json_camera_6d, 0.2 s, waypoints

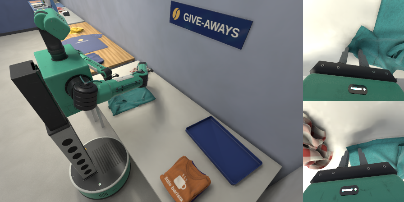R -79 -157 1505, 0 73 69, 53 58 -62, 30. L -377 -87 1433, 1 73 69, 47 61 -64, 32. Base. Camera 950, 0 -73 -69
{"right": {"position": [-0.079, -0.157, 1.505], "rotation": [0.846, -0.369, 0.386, 0.534, 0.579, -0.616], "gripper": 0.030}, "left": {"position": [-0.377, -0.087, 1.433], "rotation": [0.882, -0.327, 0.338, 0.470, 0.605, -0.642], "gripper": 0.032}, "base": [0.000, 0.000, 0.000]}

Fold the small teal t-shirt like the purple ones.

{"right": {"position": [-0.079, -0.152, 1.508], "rotation": [0.845, -0.371, 0.384, 0.534, 0.580, -0.615], "gripper": 0.030}, "left": {"position": [-0.376, -0.082, 1.438], "rotation": [0.878, -0.332, 0.344, 0.478, 0.602, -0.640], "gripper": 0.032}, "base": [0.000, 0.000, 0.000]}
